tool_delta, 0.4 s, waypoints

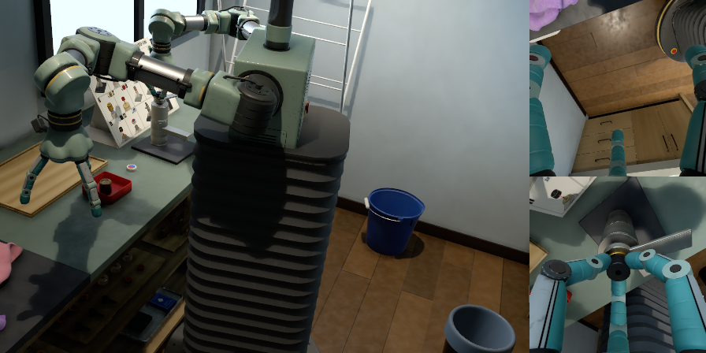R -267 786 1855, -1 100 0, 100 1 -5, 18, tips 0 -16 145, 16 8 145, -15 10 145. L -313 649 987, 0 100 0, 15 0 99, 142, tips 0 82 147, 71 -41 147, -71 -41 147. Base. Camera 1786, 6 50 87, 99 -11 0

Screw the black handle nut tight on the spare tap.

R501501504499501623486t500521488i472486481m525483482 L500500500500500500500 B500500500
